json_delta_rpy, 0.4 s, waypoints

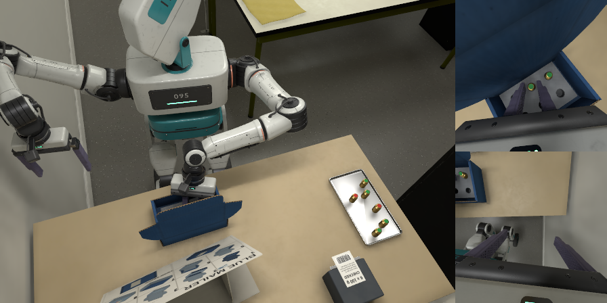R 353 -366 205, 0 0 -100, 0 -100 0, 128. L 507 -9 46, 41 -11 -91, -26 -97 0, 31. Base. Camera 913 22 1057, -54 10 -84, 15 99 2

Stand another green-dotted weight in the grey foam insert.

{"left": {"position": {"x": -3.0, "y": 8.4, "z": 42.5}, "rotation": {"roll": 0.0, "pitch": 0.0, "yaw": 0.9}}, "base": {"forward": 0.0, "left": -0.1, "turn_left": 0.0}}
